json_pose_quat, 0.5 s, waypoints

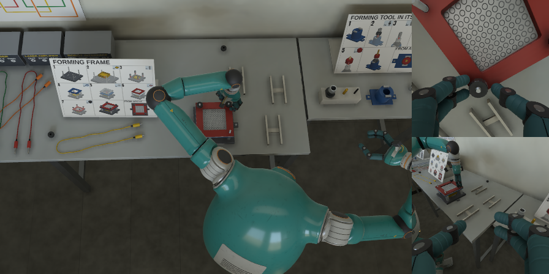R 399 -217 321, 23 86 -45, 97 -24 4, 40, tips 0 -29 146, 12 28 146, -12 28 146. L 379 334 103, 0 0 -100, 10 100 -1, 31, tips 0 24 145, 12 -24 147, -12 -24 147. Base. Camera -351 137 1784, 31 12 -94, 47 -88 4
{"right": {"position": [0.399, -0.217, 0.321], "rotation": [0.309, -0.663, -0.535, -0.423], "gripper": 0.040, "thumb": [0.000, -0.029, 0.146], "index": [0.012, 0.028, 0.146], "middle": [-0.012, 0.028, 0.146]}, "left": {"position": [0.379, 0.334, 0.103], "rotation": [0.002, -0.049, -0.999, 0.003], "gripper": 0.031, "thumb": [0.000, 0.024, 0.145], "index": [0.012, -0.024, 0.147], "middle": [-0.012, -0.024, 0.147]}, "base": [0.000, 0.000, 0.000]}

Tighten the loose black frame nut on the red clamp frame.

{"left": {"position": [0.378, 0.333, 0.103], "rotation": [0.001, 0.266, -0.964, 0.003], "index": [0.012, -0.023, 0.147], "middle": [-0.012, -0.023, 0.147]}}
